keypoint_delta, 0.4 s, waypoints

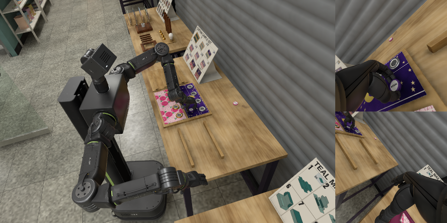R -11 867 440, 0 100 0, 85 0 53, 81, tips 13 -10 103, 18 89 104, 3 89 105, -11 90 102, -24 88 86. L 24 1044 1068, -1 100 6, -89 2 -45, 27, tips 12 -17 104, 20 -56 105, 6 -56 106, -8 -35 51, -18 -34 46. Base. Camera 1065, -9 70 71, 99 13 0

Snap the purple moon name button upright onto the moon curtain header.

R500500500 L501504500512499506486500493t500496500i501501500m500503499r500500500l500500500 B500500500
